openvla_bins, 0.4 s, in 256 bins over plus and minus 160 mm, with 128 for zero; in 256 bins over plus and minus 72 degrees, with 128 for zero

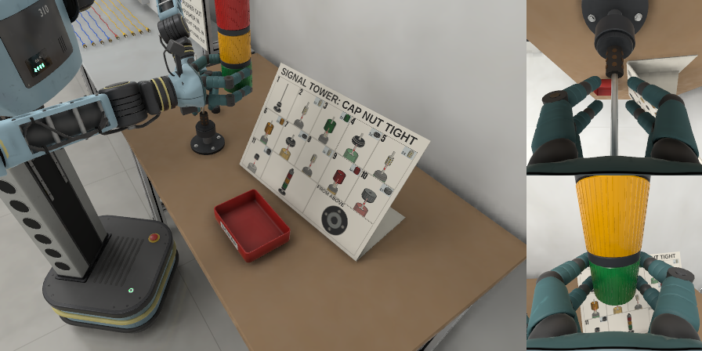R -51 -199 702, 87 -34 35, 49 61 -62, 48, tips 18 -32 130, 19 33 131, -19 33 131, -19 -32 131. L -165 -191 989, 35 93 9, 86 -36 37, 32, tips 18 24 131, 19 -24 131, -19 -24 131, -19 24 131. Base. Camera 691, 0 -72 -70

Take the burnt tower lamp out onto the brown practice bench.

128 128 128 128 128 128 77 128 128 128 128 128 128 128 128 128 128 128 128 128 138 137 128 128 128 24 128 120 128 128 135 128 128 135 128 128 121 128 128 128 128
